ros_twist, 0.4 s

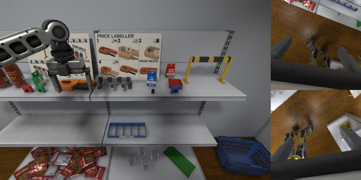R 388 -384 245, 0 0 -100, 0 -100 0, 110. L 419 396 134, 2 1 -100, 44 -90 0, 110. Base. Head 20 32. Camera 124 30 377, 80 29 -53, 34 -94 0

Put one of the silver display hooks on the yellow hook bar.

right_twist: {linear: {x: 0.000, y: 0.000, z: 0.000}, angular: {x: 0.00, y: 0.00, z: 0.00}}
right_gripper: {position: 0.110}
left_twist: {linear: {x: 0.000, y: 0.000, z: 0.000}, angular: {x: 0.00, y: 0.00, z: 0.00}}
left_gripper: {position: 0.110}
cmd_vel: {linear: {x: 0.101, y: -0.002}, angular: {z: -0.097}}
head: {pan: 0.00, tilt: 0.00}
